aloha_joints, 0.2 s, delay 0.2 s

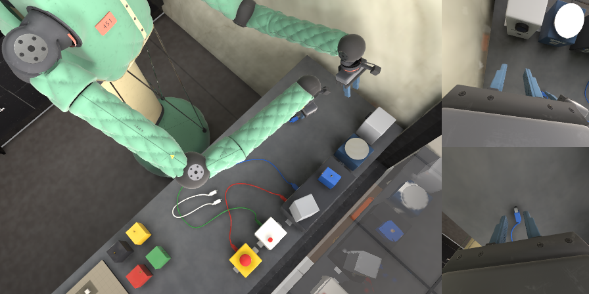R joints 58 10 -82 79 59 -86 12, 761 150 60, 0 -1 -100, 83 -56 0, 34. L joints 33 19 -18 89 29 -95 -2, 906 259 173, 32 -12 -94, -34 -94 0, 36. Torso joints 900. Base. Camera 825 -440 1336, -22 24 -95, 89 44 -9
[0.575, 0.339, -0.313, 1.558, 0.505, -1.651, -0.027, 0.33, 1.020, 0.171, -1.433, 1.372, 1.022, -1.496, 0.206, 0.31, 0.900, 0.000, 0.000, 0.000]

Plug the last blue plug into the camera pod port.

[0.576, 0.338, -0.313, 1.555, 0.505, -1.649, -0.028, 0.33, 1.012, 0.168, -1.434, 1.357, 1.016, -1.487, 0.206, 0.31, 0.900, 0.000, 0.000, 0.000]
